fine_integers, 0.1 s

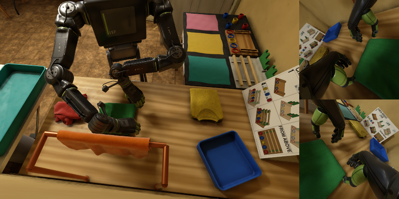R 558 -72 64, 0 0 -100, -8 100 0, 39, tips 15 20 124, 21 74 126, 4 74 126, -12 74 122, -27 76 109. L 419 -18 61, 0 1 -100, -82 -57 0, 39, tips 15 -20 124, 21 -74 125, 4 -74 126, -13 -75 122, -28 -76 110. Base. Camera 847 -39 812, -50 13 -86, 25 97 0
55770,-7198,6391,1257,-31386,3,3933,1473,1986,12442,2096,7408,12550,400,7430,12582,-1249,7417,12174,-2721,7639,10920,41927,-1790,6145,-27797,14547,44,3949,1485,-1977,12449,2116,-7407,12534,413,-7445,12563,-1252,-7465,12180,-2777,-7637,10961,0,0,0

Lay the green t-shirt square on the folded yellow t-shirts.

55750,-7159,6015,1260,-31393,61,3907,1485,1995,12445,2091,7371,12546,404,7391,12577,-1246,7426,12172,-2703,7576,10918,41934,-1793,5888,-27849,14577,49,3922,1496,-1987,12451,2111,-7326,12529,417,-7407,12558,-1248,-7390,12177,-2772,-7597,10960,0,-3,-1
